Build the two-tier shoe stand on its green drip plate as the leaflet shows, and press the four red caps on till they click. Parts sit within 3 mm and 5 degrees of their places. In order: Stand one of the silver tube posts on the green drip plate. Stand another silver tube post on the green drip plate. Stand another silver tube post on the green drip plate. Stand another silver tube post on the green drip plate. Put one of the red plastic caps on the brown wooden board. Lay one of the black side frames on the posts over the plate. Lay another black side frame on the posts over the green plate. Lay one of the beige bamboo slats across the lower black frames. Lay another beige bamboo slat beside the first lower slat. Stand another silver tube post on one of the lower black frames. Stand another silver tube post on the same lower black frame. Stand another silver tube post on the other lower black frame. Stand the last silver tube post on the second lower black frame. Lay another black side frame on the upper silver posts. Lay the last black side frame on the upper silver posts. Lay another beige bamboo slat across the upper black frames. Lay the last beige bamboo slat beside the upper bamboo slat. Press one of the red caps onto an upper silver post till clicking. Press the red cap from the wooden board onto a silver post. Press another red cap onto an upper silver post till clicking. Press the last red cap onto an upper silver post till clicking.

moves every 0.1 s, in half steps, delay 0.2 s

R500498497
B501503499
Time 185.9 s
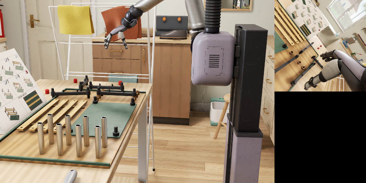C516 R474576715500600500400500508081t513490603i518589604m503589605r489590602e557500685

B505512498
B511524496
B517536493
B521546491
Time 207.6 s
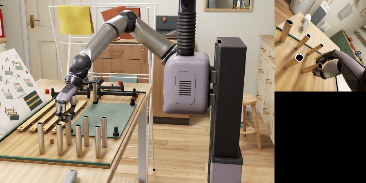C516 R439613559501600500444500417015t513525605i520553605m505553605r492534555e490537633

R501452499i500496500
R501428501i500496500
R505422512i500496500
R521434543i500496500
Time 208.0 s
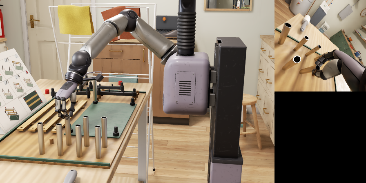C516 R439609559501600500444500417015t513524604i520549605m505554605r492534555e491536634

R537454580i500495500
R551474610i500495500e556482606
R558486623t500505499i500499499m500498499e564492618
R561494626t500503500i500498500m500497500e571504619
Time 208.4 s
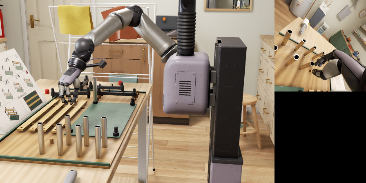C516 R443598567500600500443500418012t513524604i520544605m505554605r492534555e496532641

R562496627t500504500m500496500
R560496629t500503500m500496500
R562496630t500504500m500495500
R560496629t500504500m500496500
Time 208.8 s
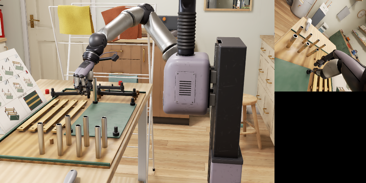C516 R453597588500600499443499418005t513528604i520542606m505550605r492534555e508531661

R560496629t500504500m500496500
R562496627t499504500m500495500e606588598
R562496627t499504500e602620594
R563498626t500503500m500499500e594650582
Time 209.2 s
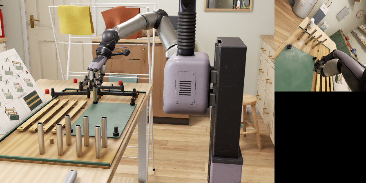C516 R463596610500600499443499418000t513533604i520542605m505545605r492534555e525539680

R565500625t501504499i499497499m500498499e588668564
R566502623503500497500t501509497i499495498m500496498r500500498
R568504625t501511496i498494498m499495498
R571504625t501510496m499495498r500500497
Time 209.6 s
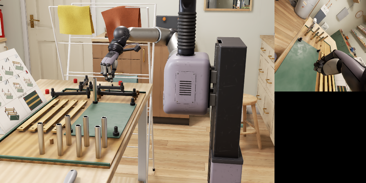C516 R474595631500600499444499417000t513535605i520542605m505543605r492534555e541562694

R572504624e569622486
R572504621r500500498e568594479
R568506614r500500498
R555516588r500500498
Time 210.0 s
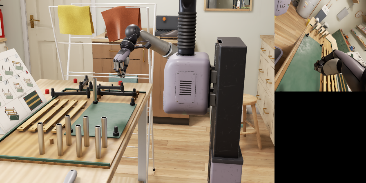C516 R486596652500600499444499417000t512536604i519541605m505541605r492534552e555587696

R537526558r500500498
R516524529r500500498
R505516512r500501498
hold
